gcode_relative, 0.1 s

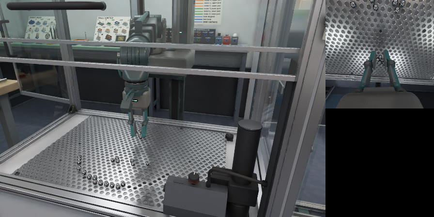R 646 168 44, 0 0 -100, 13 -99 0, 19. Camera 1221 408 382, -88 -25 -39, -27 96 0

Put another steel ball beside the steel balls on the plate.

G91 G1 X7.8 Y1.6 Z1.2 A-0.1 B0.1 C4.2 S19.0
